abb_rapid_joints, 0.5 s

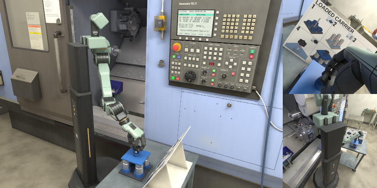R joints 106 41 73 26 -87 -41, -8 -696 952, 0 0 -100, 50 -87 0, 38, tips 19 26 149, 32 84 150, 8 82 149, -13 52 67. Torso joints 644. Base. Camera -581 -1638 1688, 51 79 -34, 85 -53 2
MoveAbsJ [105.5,41.0,73.1,25.5,-86.7,-40.8], vmax, fine, tool0;
g_MoveTo 38.0;
Set_thumb [19.2,25.9,148.7];
Set_index [32.1,84.0,150.0];
Set_middle [7.8,81.9,149.5];
Set_ring [-13.5,51.8,66.7];
Set_torso [643.9];
Set_base [0.0,0.0,0.0];

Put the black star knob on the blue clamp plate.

MoveAbsJ [104.9,39.1,75.3,22.7,-84.6,-35.6], vmax, fine, tool0;
g_MoveTo 22.7;
Set_thumb [20.5,48.8,143.5];
Set_index [29.6,71.7,147.0];
Set_middle [8.2,72.2,146.3];
Set_ring [-13.5,51.4,67.1];
